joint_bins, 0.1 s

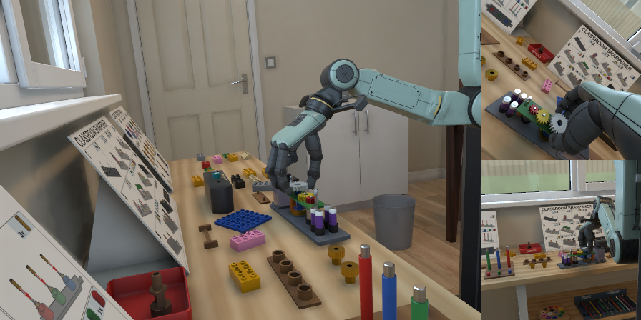R joints 26 -8 121 11 -76 -16, 491 -136 82, 2 -1 -100, 99 -15 3, 41, tips 20 26 149, 31 86 150, 8 86 150, -14 50 69. Torso joints 624. Base. Camera 955 542 325, -42 -88 -21, -89 45 -9

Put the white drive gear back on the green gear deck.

128 128 128 128 128 128 58 128 128 128 128 128 128 128 128 128 128 128 128 128 128 128 128
